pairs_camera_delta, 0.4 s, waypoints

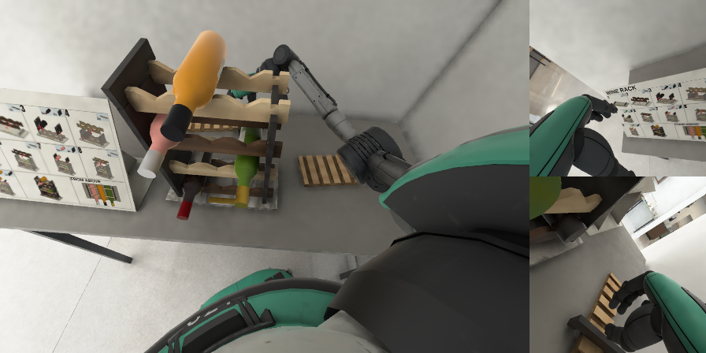R -87 -229 651, -24 35 91, -97 1 -26, 20, tips 15 29 124, 24 64 125, 6 64 125, -10 40 66, -21 39 60. L -519 -92 136, -5 57 82, 45 75 -49, 96, tips 15 12 123, 21 -106 124, 4 -106 125, -13 -107 122, -28 -104 102. Base. Head -27 50. Camera 530, 5 -56 -83

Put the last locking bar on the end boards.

R: position x=-1 y=+8 z=+13 rotation rx=+0.5 ry=+0.0 rz=+0.1 grip=+1 thumb thumb_x=+0 thumb_y=-1 thumb_z=+0 index index_x=+0 index_y=+0 index_z=+0 middle middle_x=+0 middle_y=+0 middle_z=+0 little little_x=+0 little_y=+0 little_z=+0 | L: position x=+0 y=+9 z=+12 rotation rx=+0.5 ry=+0.0 rz=+0.0 | base forward=+0 left=+0 turn_left=+0.0 | head pan=+0.1 tilt=+0.0
